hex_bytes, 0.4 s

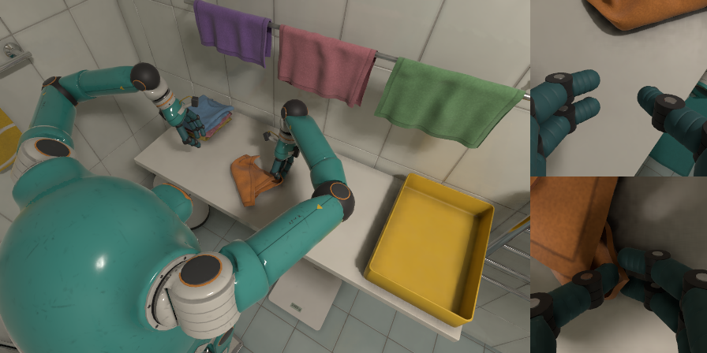R 27 780 604, -18 97 -18, 55 25 80, 0, tips 0 -7 143, 12 8 145, -12 7 145. L -225 667 666, 40 91 -4, -2 -4 -100, 27, tips 0 23 146, 12 -22 147, -12 -22 147. Base. Camera 1667, -2 79 61, 100 2 0

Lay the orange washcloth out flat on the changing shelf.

76E7E2743800800800FFF800800800800800800800800800800800800800800800C7D800800800800800800800800800800800800
